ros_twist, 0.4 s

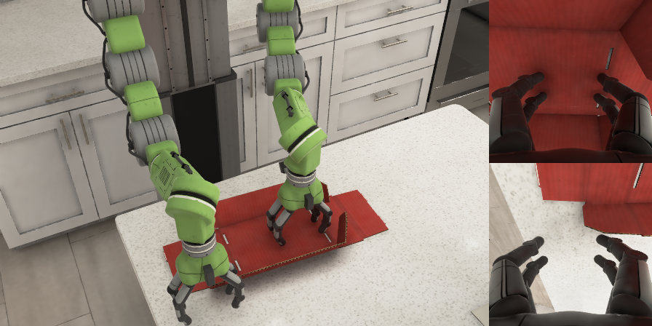R 615 -224 46, 9 0 -100, 5 100 0, 80, tips 18 -48 147, 18 48 147, -18 48 147, -18 -48 147. L 496 38 17, 1 -1 -100, 6 100 0, 80, tips 19 48 147, 18 -48 146, -18 -47 146, -18 48 146. Base. Camera 1230 -398 923, -71 30 -64, 41 91 -3

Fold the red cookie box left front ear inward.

right_twist: {linear: {x: -0.108, y: 0.012, z: 0.000}, angular: {x: 0.00, y: 0.00, z: -0.02}}
right_gripper: {position: 0.080}
right_thumb: {thumb_x: 0.000, thumb_y: 0.000, thumb_z: 0.000}
right_index: {index_x: 0.000, index_y: 0.000, index_z: 0.000}
right_middle: {middle_x: 0.000, middle_y: 0.000, middle_z: 0.000}
right_ring: {ring_x: 0.000, ring_y: 0.000, ring_z: 0.000}
left_twist: {linear: {x: 0.000, y: 0.000, z: 0.000}, angular: {x: 0.00, y: 0.00, z: 0.00}}
left_gripper: {position: 0.081}
left_thumb: {thumb_x: -0.003, thumb_y: -0.001, thumb_z: -0.001}
left_index: {index_x: 0.000, index_y: 0.000, index_z: 0.000}
left_middle: {middle_x: 0.000, middle_y: 0.000, middle_z: 0.000}
left_ring: {ring_x: 0.000, ring_y: 0.000, ring_z: 0.000}
cmd_vel: {linear: {x: 0.000, y: 0.000}, angular: {z: 0.000}}
